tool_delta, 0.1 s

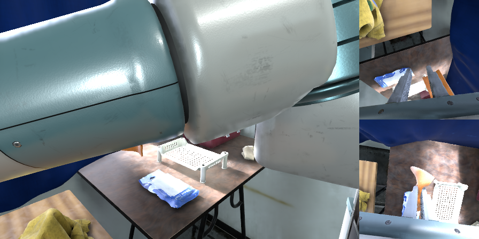R -178 163 843, -5 100 6, 70 -1 71, 8. L -311 257 593, 25 79 56, -69 -26 68, 39. Base. Camera 461, 0 27 96, 100 -1 0

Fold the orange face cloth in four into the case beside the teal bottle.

R500500500500500500496 L500500500 B500500500
